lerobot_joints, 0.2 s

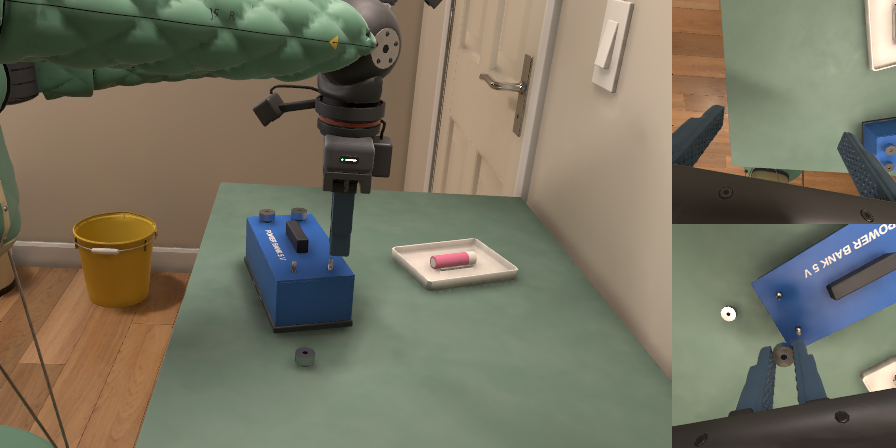R joints -52 132 58 104 113 -82 -139, 755 -277 112, 0 0 -100, -13 99 0, 18. L joints 94 32 -66 99 -83 115 -111, 751 95 208, 0 0 -100, 0 -100 0, 110. Torso joints 455. Camera 811 -984 416, -8 92 -38, 99 11 7
{"right_j1.pos": -52.0, "right_j2.pos": 132.1, "right_j3.pos": 58.3, "right_j4.pos": 104.4, "right_j5.pos": 113.2, "right_j6.pos": -82.3, "right_j7.pos": -139.3, "right_grip.pos": 17, "left_j1.pos": 94.1, "left_j2.pos": 32.1, "left_j3.pos": -65.7, "left_j4.pos": 98.6, "left_j5.pos": -82.5, "left_j6.pos": 115.4, "left_j7.pos": -111.2, "left_grip.pos": 100, "t1.pos": 455.3}

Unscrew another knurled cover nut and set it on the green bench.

{"right_j1.pos": -51.7, "right_j2.pos": 131.7, "right_j3.pos": 57.6, "right_j4.pos": 103.6, "right_j5.pos": 112.9, "right_j6.pos": -82.2, "right_j7.pos": -131.1, "right_grip.pos": 9, "left_j1.pos": 94.1, "left_j2.pos": 32.1, "left_j3.pos": -65.7, "left_j4.pos": 98.6, "left_j5.pos": -82.5, "left_j6.pos": 115.4, "left_j7.pos": -111.2, "left_grip.pos": 100, "t1.pos": 455.0}
